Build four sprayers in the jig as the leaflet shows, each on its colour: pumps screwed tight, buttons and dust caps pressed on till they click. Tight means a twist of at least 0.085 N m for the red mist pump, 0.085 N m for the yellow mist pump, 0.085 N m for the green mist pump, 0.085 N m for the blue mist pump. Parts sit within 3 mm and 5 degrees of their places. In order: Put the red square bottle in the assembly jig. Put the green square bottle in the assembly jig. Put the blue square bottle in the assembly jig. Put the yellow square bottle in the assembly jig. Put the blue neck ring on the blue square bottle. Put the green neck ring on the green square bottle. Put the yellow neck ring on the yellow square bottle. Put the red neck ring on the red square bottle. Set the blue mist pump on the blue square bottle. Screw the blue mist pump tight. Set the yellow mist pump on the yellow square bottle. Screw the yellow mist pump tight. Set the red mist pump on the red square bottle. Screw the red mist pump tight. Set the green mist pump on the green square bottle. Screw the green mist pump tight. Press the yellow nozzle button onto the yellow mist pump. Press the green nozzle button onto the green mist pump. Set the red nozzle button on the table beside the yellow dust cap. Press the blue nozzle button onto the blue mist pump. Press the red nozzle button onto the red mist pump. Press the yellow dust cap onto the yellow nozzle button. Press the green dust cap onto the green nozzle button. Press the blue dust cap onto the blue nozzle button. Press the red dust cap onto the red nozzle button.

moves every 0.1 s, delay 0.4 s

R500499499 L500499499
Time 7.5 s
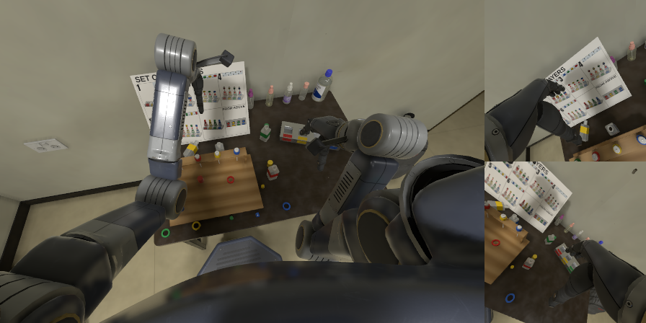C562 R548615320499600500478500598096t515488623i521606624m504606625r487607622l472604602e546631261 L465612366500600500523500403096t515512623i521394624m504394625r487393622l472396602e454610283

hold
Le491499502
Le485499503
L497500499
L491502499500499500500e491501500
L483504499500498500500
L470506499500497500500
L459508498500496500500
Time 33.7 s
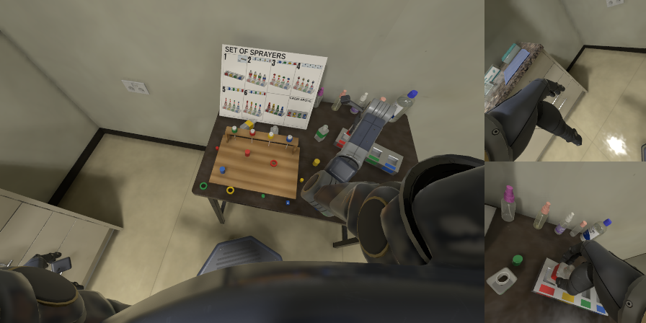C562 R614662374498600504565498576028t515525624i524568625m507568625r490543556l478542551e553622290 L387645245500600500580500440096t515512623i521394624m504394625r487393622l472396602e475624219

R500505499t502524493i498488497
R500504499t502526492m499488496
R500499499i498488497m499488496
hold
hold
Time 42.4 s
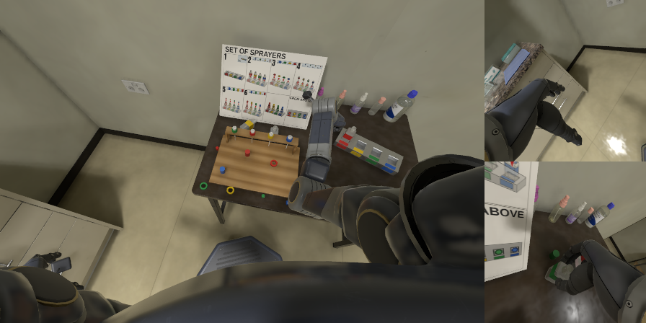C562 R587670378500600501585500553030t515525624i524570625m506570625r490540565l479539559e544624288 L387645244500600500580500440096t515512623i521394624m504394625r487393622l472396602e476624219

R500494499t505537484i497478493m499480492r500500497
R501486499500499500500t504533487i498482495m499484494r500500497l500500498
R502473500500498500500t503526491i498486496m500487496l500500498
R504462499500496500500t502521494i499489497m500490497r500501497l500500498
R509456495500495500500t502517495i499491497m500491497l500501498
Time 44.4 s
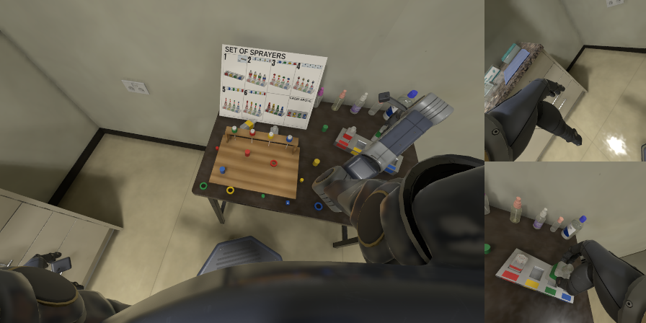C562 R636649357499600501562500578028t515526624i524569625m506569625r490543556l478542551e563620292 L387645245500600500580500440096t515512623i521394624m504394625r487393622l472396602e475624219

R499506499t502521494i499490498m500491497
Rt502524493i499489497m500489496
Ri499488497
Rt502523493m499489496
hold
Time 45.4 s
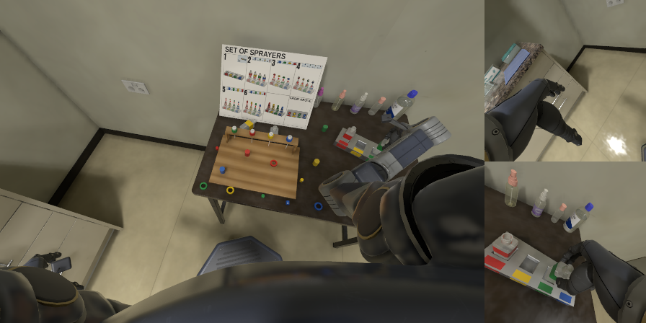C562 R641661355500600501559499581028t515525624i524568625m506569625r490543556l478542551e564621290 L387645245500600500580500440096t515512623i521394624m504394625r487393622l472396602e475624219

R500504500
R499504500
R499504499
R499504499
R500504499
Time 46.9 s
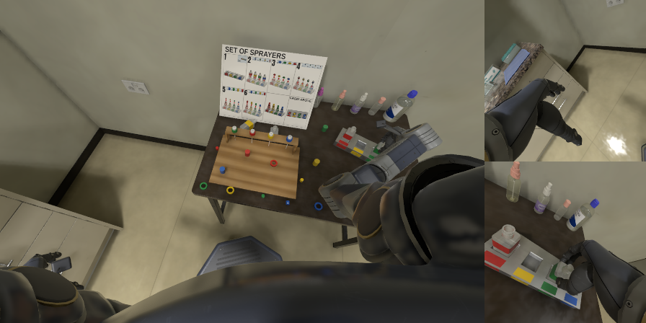C562 R641667356500600502558499582030t515524624i524569625m506569625r490543556l478542551e564621289 L387645245500600500580500440096t515512623i521394624m504394625r487393622l472396602e475624219

Rt500498500i500502500m500502500
Rt500497500i500503500m500503500
Rt500496500i500504500m500504500
Rt500492500i500508500m500508500r500500503l500498504
Rt500494500m500506500r500499504l500499503
Rr500498507l501498506
Rr500499504l501500503
Rr500501503l500500503
R500498499r500500502l500500502
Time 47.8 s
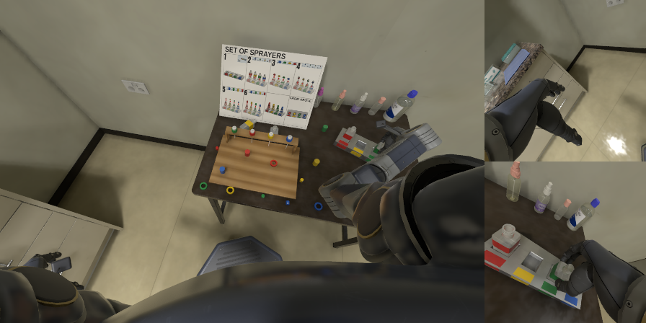C562 R641668355500600502558499582043t515518624i524576626m506576625r490542558l478541552e564621289 L387645245500600500580500440096t515512623i521394624m504394625r487393622l472396602e475624219

R500497498r500500502
R499491498
R499484499r500500502l501500501
R498475499r500499501
R496468500500499500500t500498500i500502500m500502500r500499501
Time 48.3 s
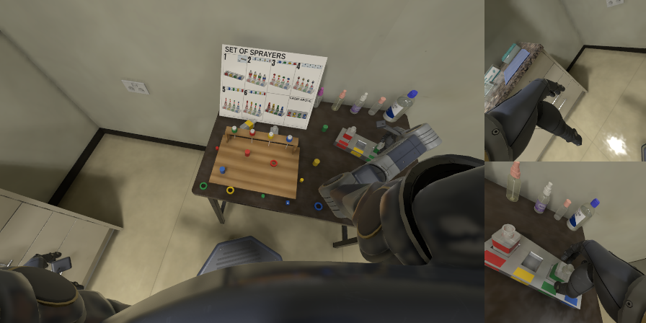C562 R641667355500600502558499582048t515515624i524579626m507578625r490541564l478540558e564621289 L387645245500600500580500440096t515512623i521394624m504394625r487393622l472396602e475624219

R488470501500495500500l500499501
R479476503500490500500
R472485505500485500500
R469490506500482500500
R468494506500482500500
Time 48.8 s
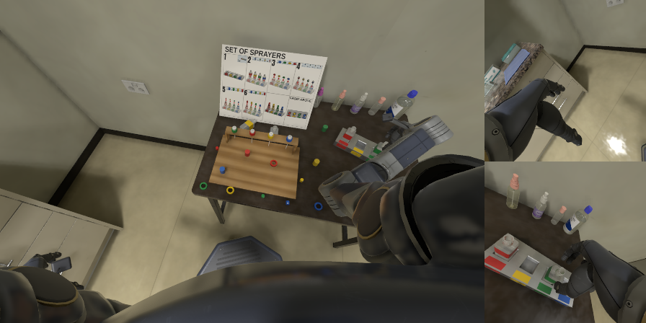C562 R640655356500600502556498583050t515515624i524579626m507579625r490540566l479540559e564621290 L387645245500600500580500440096t515512623i521394624m504394625r487393622l472396602e475624219

R467497506499482500500
R466498506499481501500
R466499506500481501500
R466500506500481500500
R467499507500482500500
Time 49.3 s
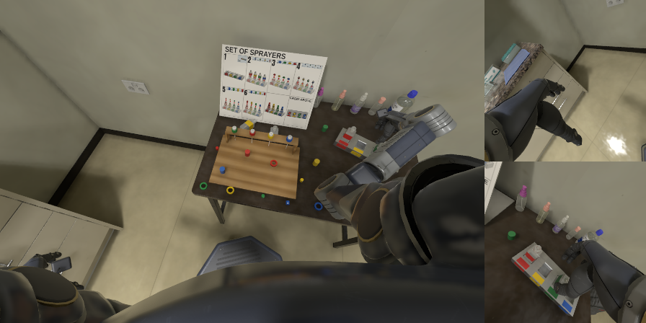C562 R624649359500600501529498596052t515514624i524580626m507580625r490540566l478539560e561623288 L387645245500600500580500440096t515512623i521394624m504394625r487393622l472396602e475624219

R467499507500482501500e494500503
R467500507500481501500
R467499507500481500500
R467498506500482500500
R467498505500482501500
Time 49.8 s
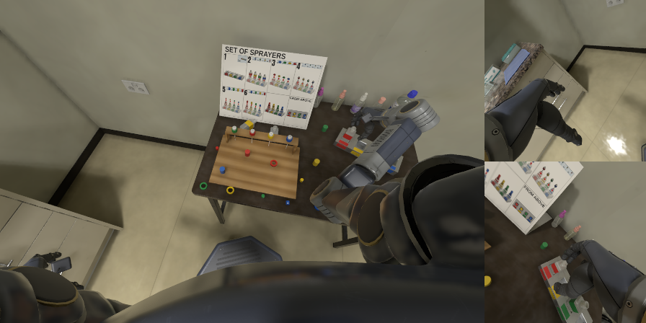C562 R605649363500600501493499600052t515514624i524580626m507580625r490540566l478539560e558624287 L387645245500600500580500440096t515512623i521394624m504394625r487393622l472396602e475624219

R467499505500481501500
R468499505500481500500
R468499505500482500500
R467500505500482500500
R466500506500482500500
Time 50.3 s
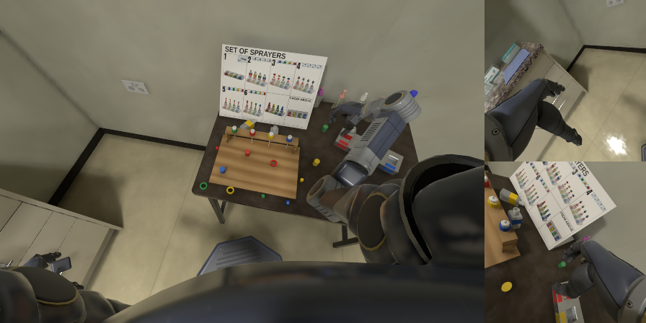C562 R586649367499600500458499591052t515514624i524580626m507580625r490540566l478539560e556623288 L387645245500600500580500440096t515512623i521394624m504394625r487393622l472396602e475624219

R467499506500482501500
R469499506500481501500
R468498507500481500500
R467498508500482500500
R466499507500482500500
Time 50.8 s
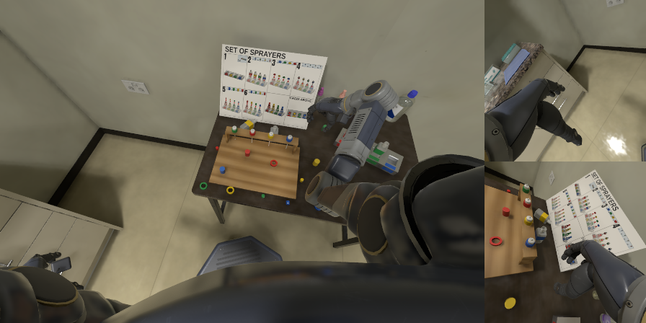C562 R568649370500600500429500570052t515514624i524580626m507580625r490540566l478539560e555622291 L387645245500600500580500440096t515512623i521394624m504394625r487393622l472396602e475624219

R466501506500482500500
R467503505500482501500
R469505504500482501500
R472510504500485500500
R477515505501489500500
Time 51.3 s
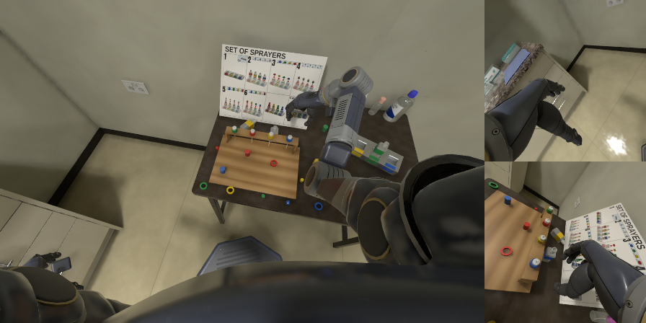C562 R550649374500600499409500541052t515514624i524580626m507580625r490540566l478539560e553617298 L387645244500600500580500440096t515512623i521394624m504394625r487393622l472396602e475624219

R487515503501494501500
R495511500
R499505499
R500502499500500500500
hold
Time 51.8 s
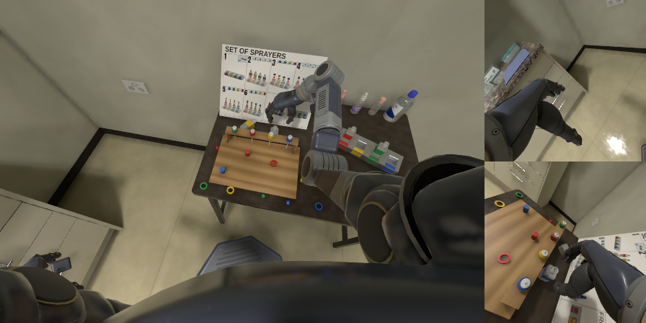C562 R535655377500600499401500514052t515514624i524580626m507580625r490540566l478539560e551614303 L387645244500600500580500440096t515512623i521394624m504394625r487393622l472396602e476624219

hold
R500504499
R499510498500501500500
R499516497
R499519497
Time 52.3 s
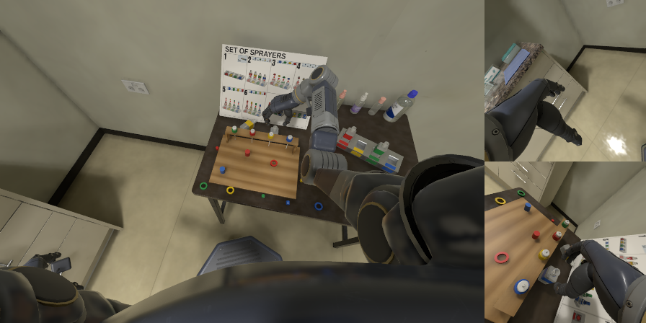C562 R534657378499600499401499513052t515514624i524580626m507580625r490540566l478539560e551614303 L387645244500600500580500440096t515512623i521394624m504394625r487393622l472396602e476624219

R500519498
R500517498
R500512499
R501507500t500505500i500496500m500496500
Rt500513500i500488500m500488500
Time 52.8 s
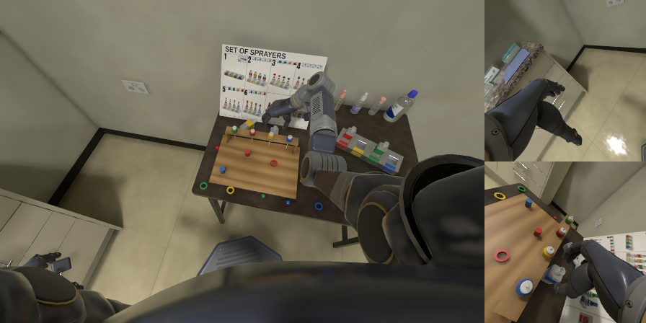C562 R534665377499600499401499514052t515514624i524580626m507580625r490540566l478539560e551615302 L387645244500600500580500440096t515512623i521394624m504394625r487393622l472396602e476624219

R500500499i500488500m500488500
Rt500504500i499498500m500498500
Rt501516496i499492498m499493497r500500498l501501498
Rt503532488i498485495m499485494r500500497
Rt505542481i498477493m499478491l501500497
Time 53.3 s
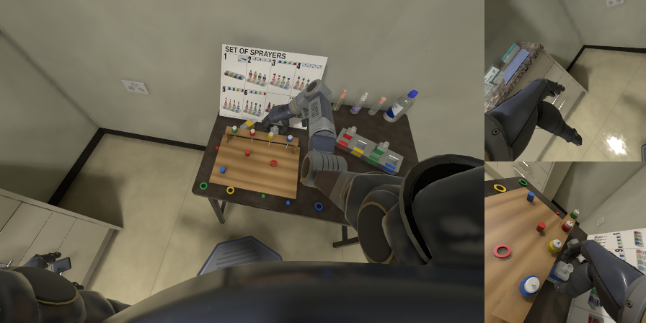C562 R534670377499600499401499514037t515521625i524573626m507573625r490540566l478539560e551615302 L387645244500600500580500440096t515512623i521394624m504394625r487393622l472396602e476624219

Rr500500497l501500497
Ri497477493r500500497
R500498499t504538483i497478493l500500498
R500493499t504535485i497480494m499481493r500500497l500500498
R500484499t503530488i498483495m499484494l500500498
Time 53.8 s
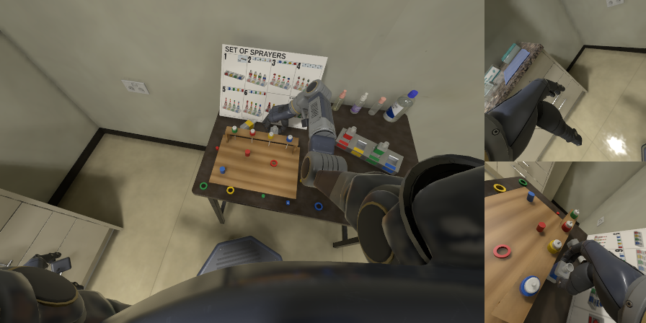C562 R534670377499600499401499514028t515527624i524570625m506570625r490540563l479539557e551615302 L387645244500600500580500440096t515512623i521394624m504394625r487393622l472396602e476624219

R500470498t503526491i498486496m499487496r500501497l500501498
R500459497t502521493i499488497m500489496l500501498
R500456498t502519494i499489497m500490497r500501498
R502459498t501517495i499490498r500501498l500501499
R511466497500504500500t502519495i499489498l500501499
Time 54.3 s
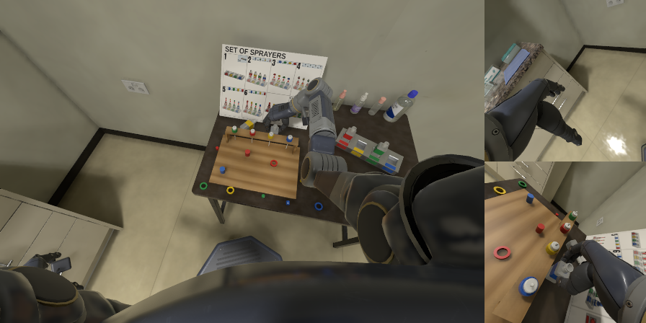C562 R534665377499600499401499514028t515527624i524570625m506569625r490540559l479539554e551615302 L387645244500600500580500440096t515512623i521394624m504394625r487393622l472396602e475624219

R521474495500509500500t502526491i498486496m499487495r500501499
R530483491500514500500t503530489i498484495m499485494r499502499l500501499
R535489489499517500500m500486495
R536493489499518500500t504532488m500485495
R537495490500519500500i498484495
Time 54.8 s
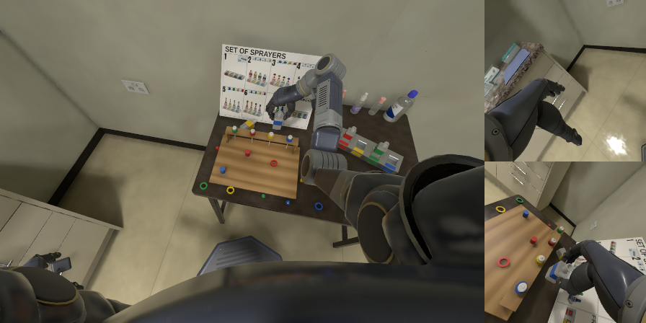C562 R537644376500600500402500519029t515525624i524569625m506569625r490542556l478541551e552614303 L387645244500600500580500440096t515512623i521394624m504394625r487393622l472396602e476624219

R538496490500519500500
R539497489500518500500t503530489i498485496m499486495
R539498488500518500500t503528490i499486496
R539498488500519499500t503527491i499487496m499487495
R539498488500519499500t503525492m500488496
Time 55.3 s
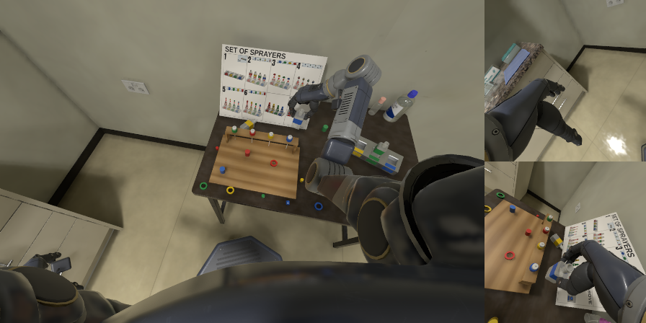C562 R557639371499600500413499550028t515526624i523569625m507569625r489543556l478542551e556619296 L387645244500600500580500440096t515512623i521394624m504394625r487393622l472396602e475624219

R539498489500518500500i498488497
R539498488500518500500t503524492m500489496
R539498488500518499500
R538498489500518500500e503499500
R537498489500519500500
